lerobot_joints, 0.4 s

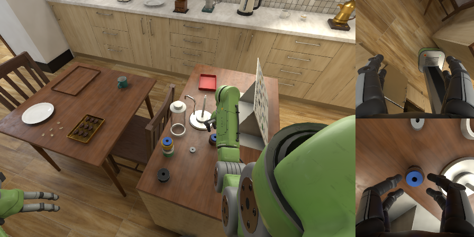R joints 34 10 24 76 124 143 89, 457 -447 75, 0 0 -100, 100 3 0, 52, tips 18 -34 146, 18 34 146, -18 34 146, -18 -34 146. L joints 18 -36 95 58 69 -159 141, 416 307 201, 0 0 -100, 0 -100 0, 126, tips 18 74 147, 18 -74 147, -18 -74 147, -18 74 147. Torso joints 833. Base. Head -28 50. Camera 101 -37 796, 57 -30 -77, -47 -88 0
{"right_j1.pos": 33.6, "right_j2.pos": 9.8, "right_j3.pos": 24.4, "right_j4.pos": 76.0, "right_j5.pos": 123.7, "right_j6.pos": 143.2, "right_j7.pos": 88.6, "right_grip.pos": 41, "right_thumb_x.pos": 18.3, "right_thumb_y.pos": -33.7, "right_thumb_z.pos": 145.9, "right_index_x.pos": 18.4, "right_index_y.pos": 34.1, "right_index_z.pos": 146.3, "right_middle_x.pos": -18.4, "right_middle_y.pos": 34.0, "right_middle_z.pos": 146.3, "right_ring_x.pos": -18.4, "right_ring_y.pos": -34.1, "right_ring_z.pos": 146.3, "left_j1.pos": 18.2, "left_j2.pos": -36.4, "left_j3.pos": 95.4, "left_j4.pos": 57.8, "left_j5.pos": 69.5, "left_j6.pos": -158.8, "left_j7.pos": 141.3, "left_grip.pos": 100, "left_thumb_x.pos": 18.4, "left_thumb_y.pos": 74.0, "left_thumb_z.pos": 146.6, "left_index_x.pos": 18.4, "left_index_y.pos": -74.1, "left_index_z.pos": 146.5, "left_middle_x.pos": -18.4, "left_middle_y.pos": -74.1, "left_middle_z.pos": 146.5, "left_ring_x.pos": -18.4, "left_ring_y.pos": 74.1, "left_ring_z.pos": 146.5, "t1.pos": 833.2, "forward.pos": 0.0, "left.pos": 0.0, "turn_left.pos": 0.0, "pan.pos": -28.0, "tilt.pos": 49.9}

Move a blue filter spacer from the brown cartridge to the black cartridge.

{"right_j1.pos": 33.6, "right_j2.pos": 10.7, "right_j3.pos": 20.1, "right_j4.pos": 76.3, "right_j5.pos": 128.6, "right_j6.pos": 136.7, "right_j7.pos": 93.5, "right_grip.pos": 30, "right_thumb_x.pos": 18.3, "right_thumb_y.pos": -25.8, "right_thumb_z.pos": 145.0, "right_index_x.pos": 18.4, "right_index_y.pos": 22.2, "right_index_z.pos": 144.3, "right_middle_x.pos": -18.4, "right_middle_y.pos": 21.7, "right_middle_z.pos": 144.5, "right_ring_x.pos": -18.4, "right_ring_y.pos": -22.3, "right_ring_z.pos": 144.3, "left_j1.pos": 18.2, "left_j2.pos": -36.5, "left_j3.pos": 95.4, "left_j4.pos": 57.8, "left_j5.pos": 69.5, "left_j6.pos": -158.8, "left_j7.pos": 141.3, "left_grip.pos": 100, "left_thumb_x.pos": 18.4, "left_thumb_y.pos": 74.0, "left_thumb_z.pos": 146.6, "left_index_x.pos": 18.4, "left_index_y.pos": -74.1, "left_index_z.pos": 146.5, "left_middle_x.pos": -18.4, "left_middle_y.pos": -74.1, "left_middle_z.pos": 146.5, "left_ring_x.pos": -18.4, "left_ring_y.pos": 74.1, "left_ring_z.pos": 146.5, "t1.pos": 833.3, "forward.pos": 0.1, "left.pos": 0.0, "turn_left.pos": 0.0, "pan.pos": -27.9, "tilt.pos": 49.9}
